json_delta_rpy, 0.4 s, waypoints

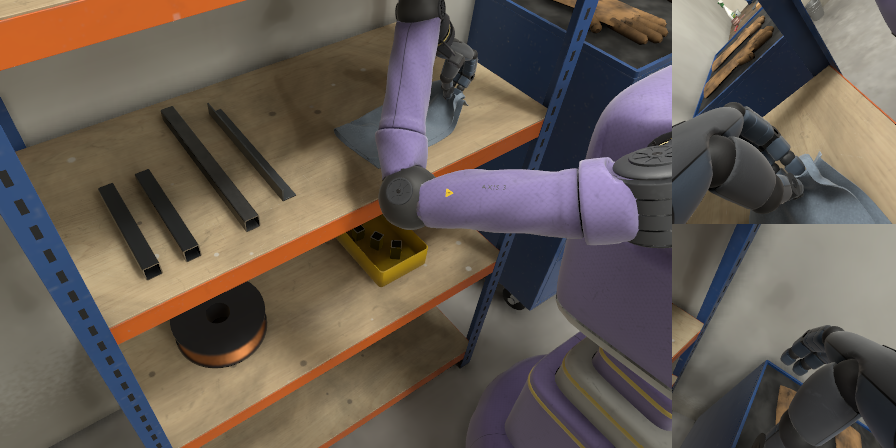R 583 -144 1241, 0 1 -100, 99 -14 0, 83, tips 17 -11 104, 26 92 107, 7 92 107. L 509 178 1004, 0 0 -100, -14 99 0, 0, tips 16 -29 106, 26 -41 107, 7 -41 107. Camera -102 840 1596, 56 -38 -74, -55 -83 0

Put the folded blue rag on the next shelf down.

{"right": {"position": {"x": -0.3, "y": 0.4, "z": 0.2}}, "left": {"position": {"x": -26.8, "y": 81.6, "z": 51.2}, "rotation": {"roll": -0.1, "pitch": -0.1, "yaw": 10.8}, "thumb": {"thumb_x": 4.8, "thumb_y": -32.9, "thumb_z": -16.7}, "index": {"index_x": 0.0, "index_y": 20.0, "index_z": -13.9}, "middle": {"middle_x": 0.0, "middle_y": 12.0, "middle_z": -7.0}}}
